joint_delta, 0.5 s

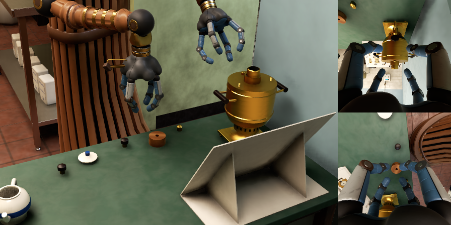R joints -43 -15 39 109 9 -98 -95, 451 -283 170, 0 0 -100, -19 98 0, 45, tips 0 -32 179, 32 0 179, 0 32 178, -33 0 178. L joints 4 -25 -13 121 13 -52 -69, 527 79 269, 66 -32 -68, -14 84 -53, 95, tips 0 57 179, 57 0 178, 0 -57 179, -57 0 179. Torso joints 623. Base. Camera 1418 -1290 908, -56 67 -48, 76 65 3

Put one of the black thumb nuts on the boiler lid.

R523443481445533604495501t500500500i500500500m500500500r500500500 L500501500499499500501500t500500500i500500500m500499500r500500500
